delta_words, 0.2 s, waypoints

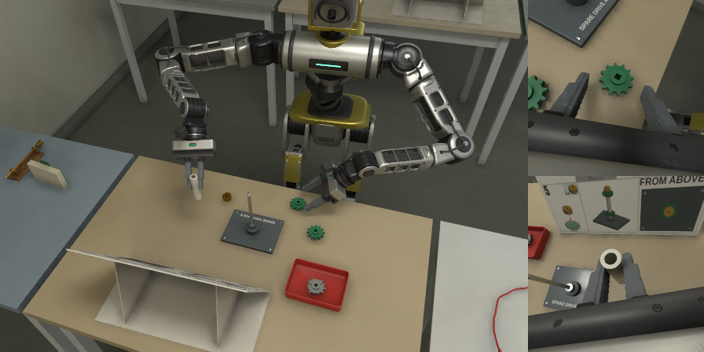R -227 882 815, 0 64 -77, -100 0 -1, 18. L 86 1029 884, -75 66 0, 0 1 100, 67. Base. Camera 1070, -3 72 69, 100 5 0

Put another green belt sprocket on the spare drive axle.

R right 0 close 5 L left 13 down 12 away 1 tipaway 0 open 8 B500500500
